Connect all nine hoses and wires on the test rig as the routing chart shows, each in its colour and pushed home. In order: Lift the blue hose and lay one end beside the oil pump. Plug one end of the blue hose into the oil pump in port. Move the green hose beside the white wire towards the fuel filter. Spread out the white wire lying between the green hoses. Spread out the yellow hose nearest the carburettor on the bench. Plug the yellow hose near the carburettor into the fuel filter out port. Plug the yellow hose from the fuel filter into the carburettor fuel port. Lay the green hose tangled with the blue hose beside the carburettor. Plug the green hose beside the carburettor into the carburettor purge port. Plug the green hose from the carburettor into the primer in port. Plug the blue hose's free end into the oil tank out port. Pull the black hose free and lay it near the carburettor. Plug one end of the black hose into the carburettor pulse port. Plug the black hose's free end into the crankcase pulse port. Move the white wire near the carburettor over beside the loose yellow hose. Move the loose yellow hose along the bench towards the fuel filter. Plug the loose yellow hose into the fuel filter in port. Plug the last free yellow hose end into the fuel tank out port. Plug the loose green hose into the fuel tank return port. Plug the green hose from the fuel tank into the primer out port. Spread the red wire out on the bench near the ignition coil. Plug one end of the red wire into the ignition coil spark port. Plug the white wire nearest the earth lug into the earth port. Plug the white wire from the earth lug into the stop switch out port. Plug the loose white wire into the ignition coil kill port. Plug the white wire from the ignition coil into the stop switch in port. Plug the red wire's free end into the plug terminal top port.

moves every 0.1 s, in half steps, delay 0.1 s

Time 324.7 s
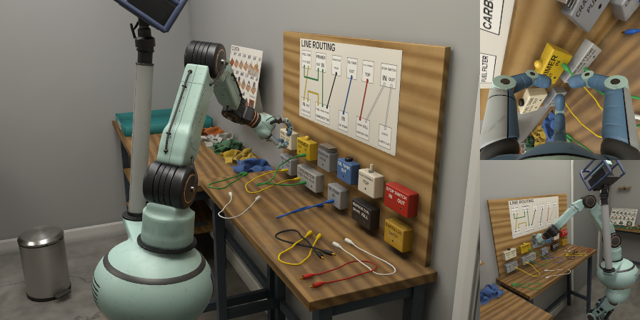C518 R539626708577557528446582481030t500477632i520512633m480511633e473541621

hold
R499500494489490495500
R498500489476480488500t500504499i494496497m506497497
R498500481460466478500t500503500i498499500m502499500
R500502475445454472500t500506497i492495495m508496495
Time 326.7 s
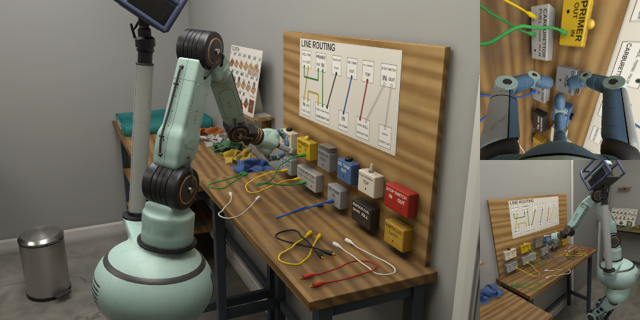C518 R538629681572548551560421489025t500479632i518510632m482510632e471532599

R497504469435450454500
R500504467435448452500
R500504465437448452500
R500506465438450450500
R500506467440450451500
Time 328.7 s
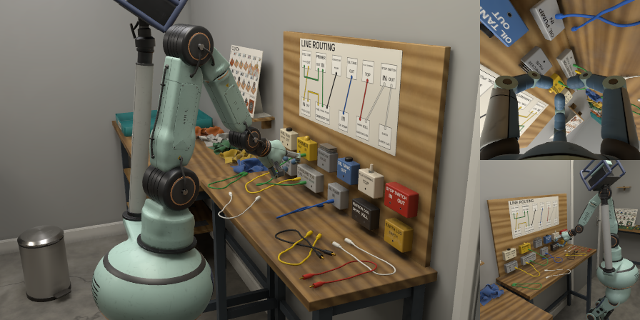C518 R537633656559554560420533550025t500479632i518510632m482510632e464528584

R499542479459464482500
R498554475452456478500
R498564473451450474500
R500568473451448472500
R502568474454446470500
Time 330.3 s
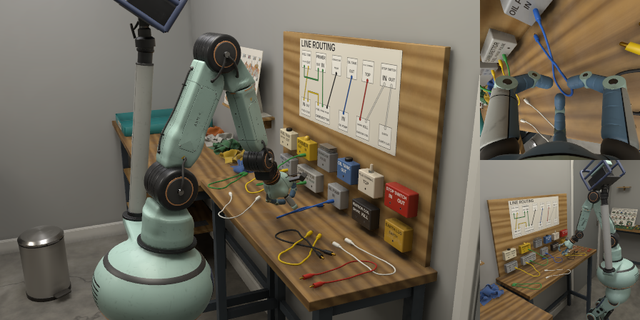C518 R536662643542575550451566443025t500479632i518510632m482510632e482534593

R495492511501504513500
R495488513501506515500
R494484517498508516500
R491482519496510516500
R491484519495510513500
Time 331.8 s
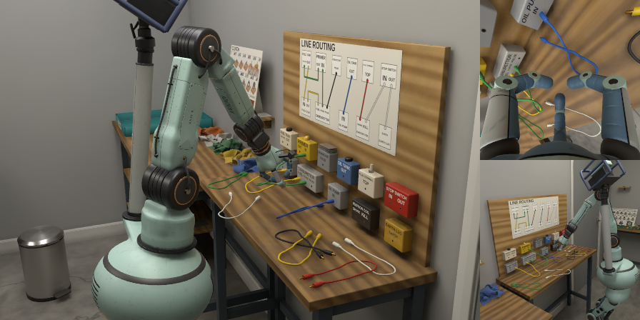C518 R531648656545584531428554457025t500479632i518510632m482510632e469529591

R493500519503514488500
R494508517503512488500
R494512515505510489500
R497510512504508491500
R498506508503504495500
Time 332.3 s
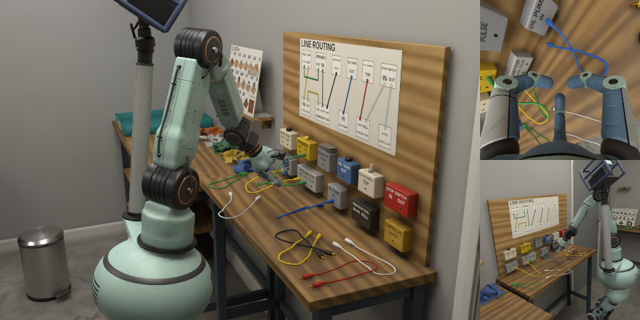C518 R530648660557577527430563467025t500479632i518510632m482510632e470531596

R499504504
hold
hold
hold
B499495500
B498486500
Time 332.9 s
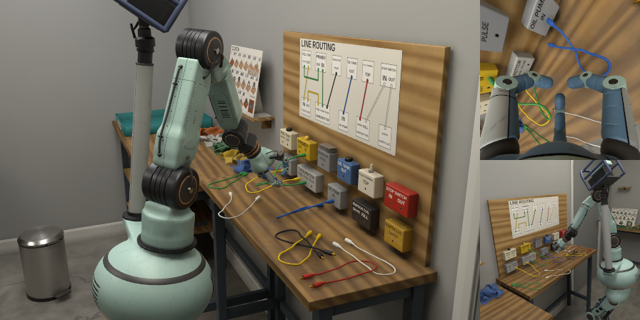C518 R530649661560576527431565469025t500479632i518510632m482510632e471531598

B496479500
B496477500
B496480500
B498487500
hold
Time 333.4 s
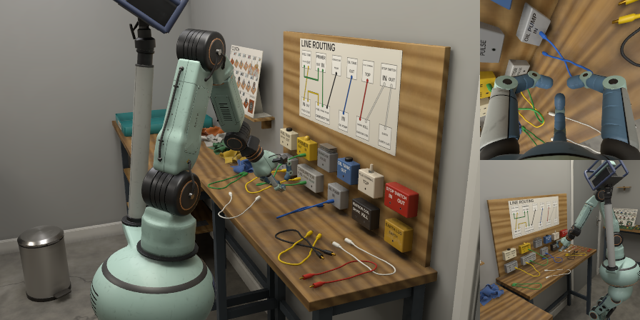C518 R532649650560576527431565469025t500479632i518510632m482510632e472531588

hold
hold
hold
hold
hold
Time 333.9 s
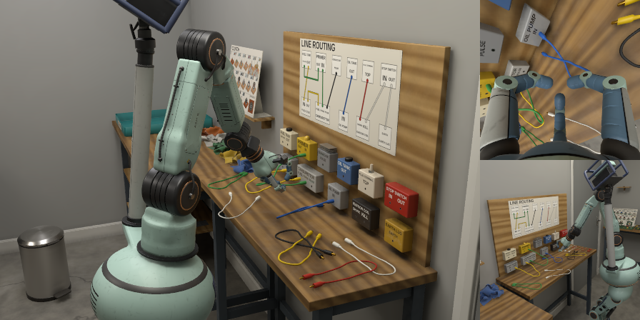C518 R532649651560576527431565469025t500479632i518510632m482510632e473531587

hold
R494510499
R486522497
R481536493
R478544491
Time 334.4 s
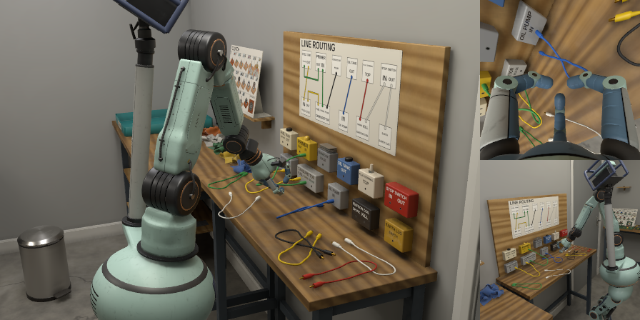C518 R530652650560576527431566469025t500479632i518510632m482510632e473532589

R481536493
R487524495
R493512496
hold
hold
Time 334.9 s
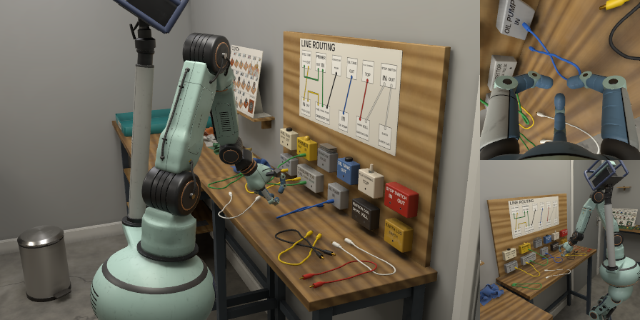C518 R526659648560576527431565469025t500479632i518510632m482510632e476534595

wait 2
R512508503
R524514504
R537522507
R547528509
R553532511
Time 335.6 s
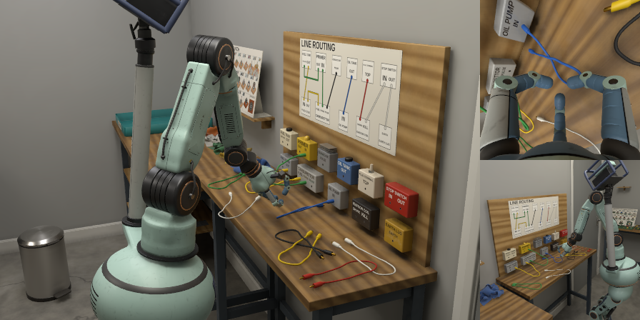C518 R530661649560576527431565469025t500479632i518510632m482510632e479536598

R550532508
R537534507
R523534506
R510530502
R502524500
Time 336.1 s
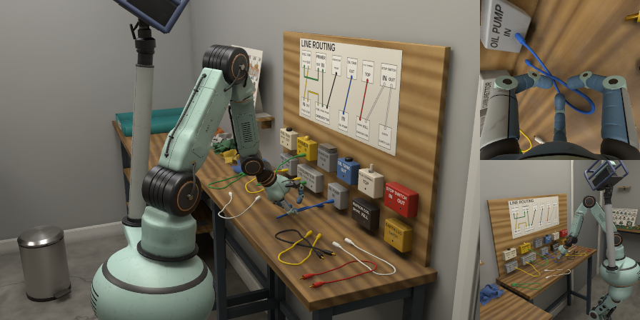C518 R542671652560576527431565469025t500479632i518510632m482510632e488544605

R500514500
hold
hold
Rt500505500i496498500m504498500
hold
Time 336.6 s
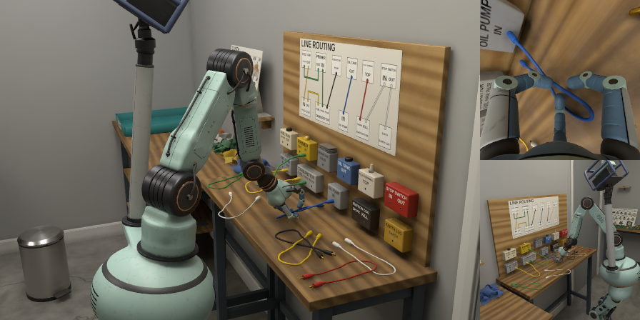C518 R543675652560576527431565469025t500480632i518510632m482510632e490546607

Rt500505500i496498500
Rt500504500i496498500m504498500
Rt500504500i496498500
Rt500504500i496498500m504498500
Rt500504500i496497500m504498500
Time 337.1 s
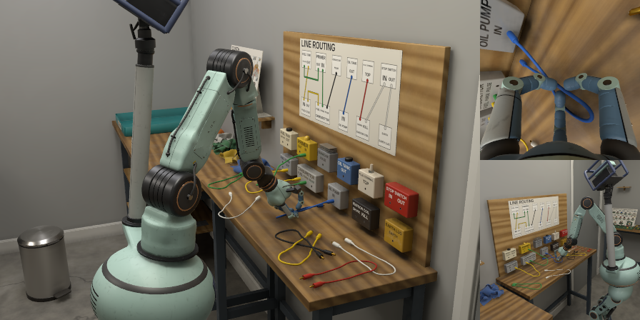C518 R543675652560576527431565469013t500486633i512508632m487507632e490546607

Rt500504500i496497500m504498500
Rt500505500i496497500m504498500
Rt500505500i495497500m504497500
Rt500506499i495497499m505497499
Rt500507499i499499499m504498499
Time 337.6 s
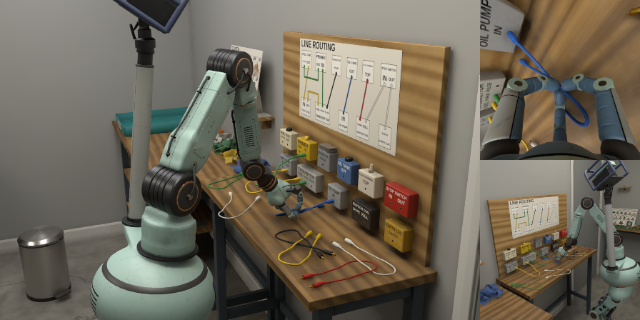C518 R543675652560576527431565469005t500491634i509505634m490506634e490546607

Rt500505496i495497496m505497496
Rt500508494i490495493m509495493
R499496498500500498500t500510492i487493491m512492491
R497484493504502493500
R494472490505504487500m512494492
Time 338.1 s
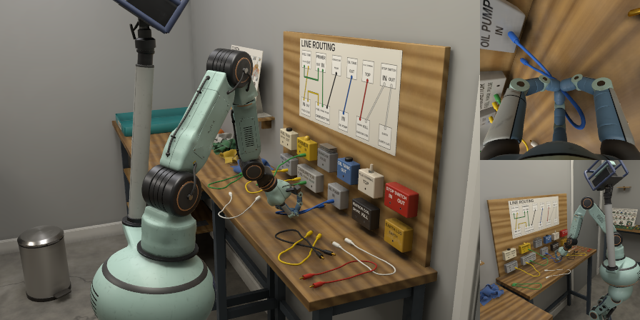C518 R542674652560575527431566469001t500493635i508504633m491505633e490546607

R493464488506508483500
R494466484506514483500
R497476477505524489500
R500488473501530494500
R503498472500534498500
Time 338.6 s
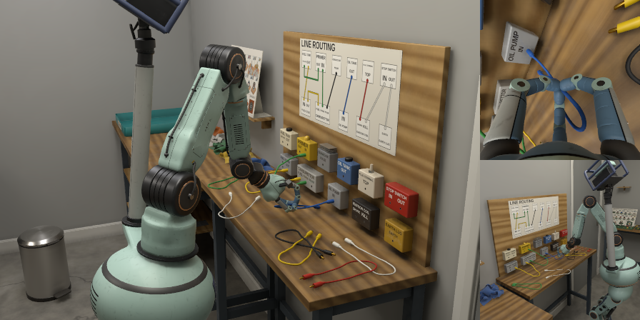C518 R541666646573565521437576482000t500494635i508503633m492504633e486543606

R502502474500534502500
R502504474500534502500
R502506474499534504500
R504514474499532506500
R504522476501526506500
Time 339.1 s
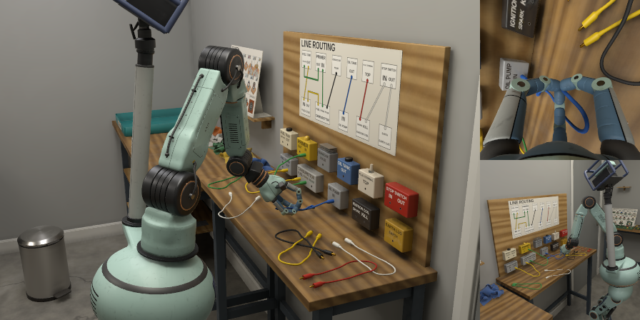C518 R542667638574567498433574503000t500494635i508503633m492504633e484544609

R506528485500518508500
R506530493500510510500
R503532497500506510500
R501532496502504509500
R503530497502502509500
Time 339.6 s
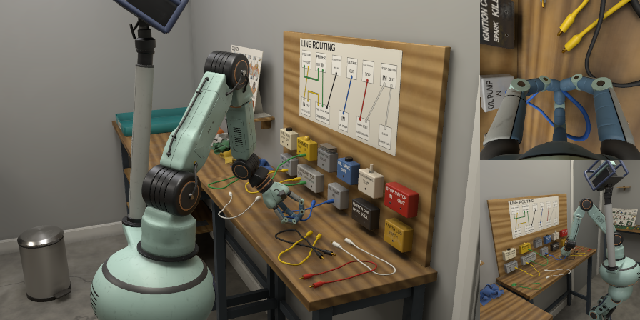C518 R543675635568573488428569512000t500494635i508503633m492504633e488548612

R502524499503500507500
R500512500501500504500
R500504500
hold
hold
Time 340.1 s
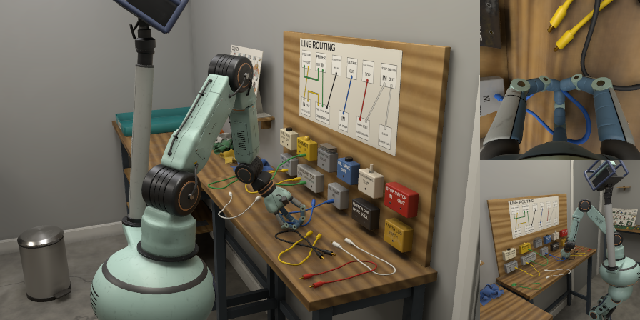C518 R543679635565575489426566513000t500494635i508503633m492504633e491550614

R504488491500504500500
R508478483500508500500
R511472478500510500500
R514470475500510502500
R518478469501510504500
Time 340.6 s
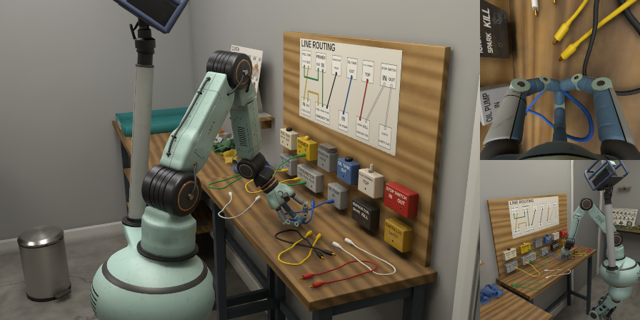C518 R545674631564576485426566517000t500494635i508503633m492504633e490548610

R521488464501510506500
R521498464502508509500
R523502464502508509500
R521504462502508509500
R520506466504506511500
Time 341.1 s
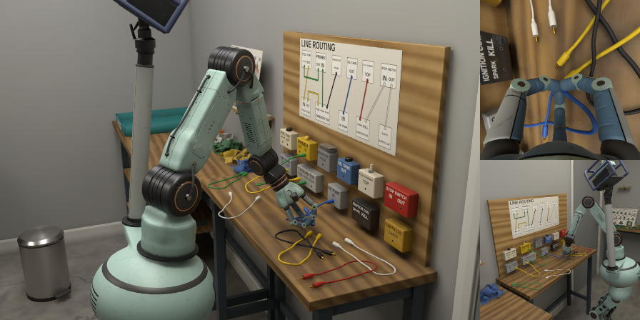C518 R551673621557580482424560524000t500494635i508503633m492504633e492544603

R511508488505504514500
R501512513505502515500
R493512529504498511500
R488510532503496507500
R486510534501494502500
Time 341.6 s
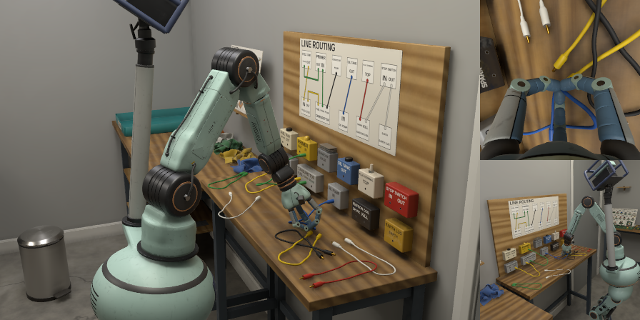C518 R551675622548586484418550527000t500494635i508503633m492504633e494545600

R486510532500492498500
R486510532497490495500
R487510530497490493500
R487510530498490491500
R487510530498490489500
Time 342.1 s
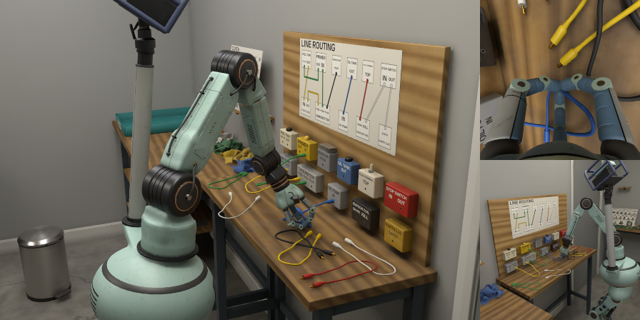C518 R548678630551585487418553521000t500494635i508503633m492504633e493547606

R487508530498490489500
R488508524498492491500
R495504513
R499502506500498500500
hold
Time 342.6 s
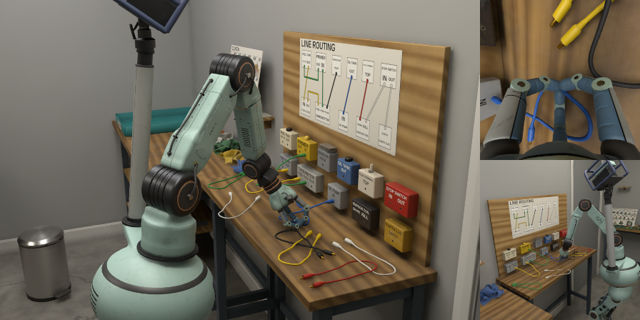C518 R545679637558581489421559514000t500494635i508504633m492504633e492550612

hold
hold
hold
hold
R499486498499506494500
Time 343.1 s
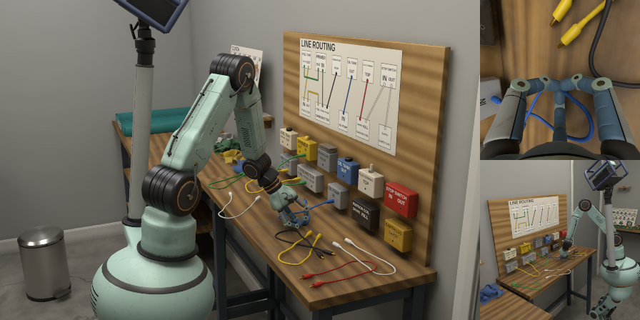C518 R545680637558581490420559514000t500494635i508504633m492504633e492550612

R499470498499512487500
R499460498497518485500
R499460498495522485500
R499472496495530488500
R499486496497538495500
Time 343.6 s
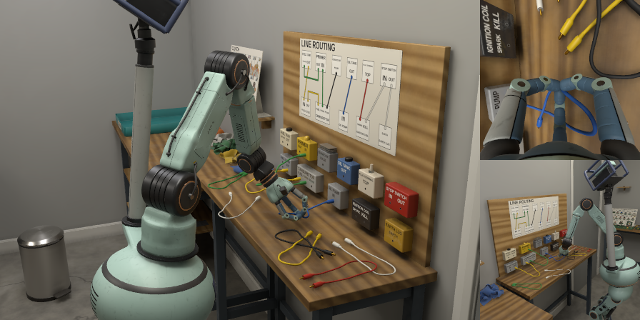C518 R545672636564574481429567522000t500494635i508503633m492504633e488548612

R501496496500540500500
R503500497500542502500
R503502495500540502500
R503502495501540502500
R502504492501542502500
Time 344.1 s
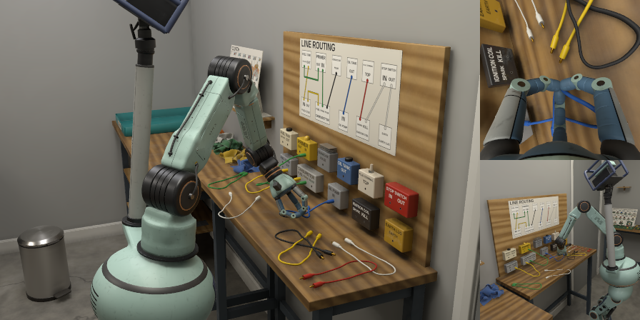C518 R545670634552573456444568548000t500494635i508503633m492504633e490552616

R503504495501542502500
R503510497503538503500
R503516497503534503500
R500524498505522503500
R500530502505510503500
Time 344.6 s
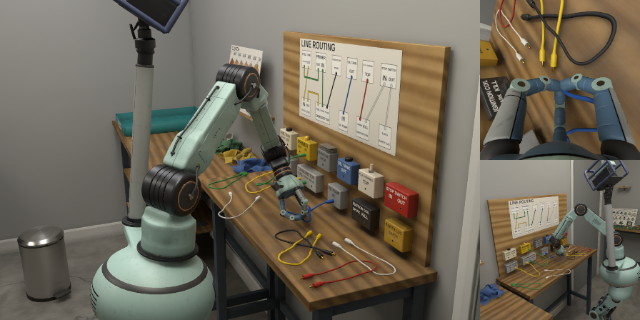C518 R545673632532576443463565566000t500494635i508503634m492504633e496558619

R499532504505504503500
R500528502
R500518502502500500500
hold
R500500500502500500500
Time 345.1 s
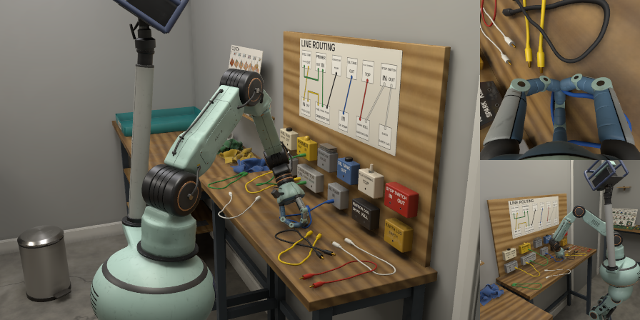C518 R545679633529578445463562569000t500494634i508503634m492504633e498562621

hold
hold
hold
R497498503500484500500
R492492508500470500500
